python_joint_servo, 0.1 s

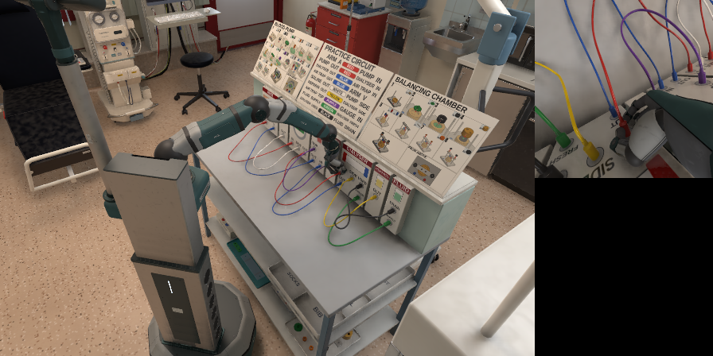R joints 57 64 61 35 -120, 423 -618 980, -13 -75 -65, 49 52 -70, 1, tips 21 34 105, 20 56 107, 7 45 63. Torso joints 772. Base. Camera -848 -529 1978, 75 15 -64, 20 -98 0
arm.servo_j([0.989, 1.112, 1.073, 0.604, -2.093])
arm.gripper.move(0.001)
arm.move_thumb(0.021, 0.034, 0.105)
arm.move_index(0.020, 0.056, 0.107)
arm.move_middle(0.007, 0.045, 0.063)
torso.move(0.772)
base.move(0.000, 0.000, 0.000)

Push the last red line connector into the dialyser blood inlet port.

arm.servo_j([0.990, 1.110, 1.078, 0.601, -2.092])
arm.gripper.move(0.005)
arm.move_thumb(0.021, 0.030, 0.105)
arm.move_index(0.019, 0.059, 0.106)
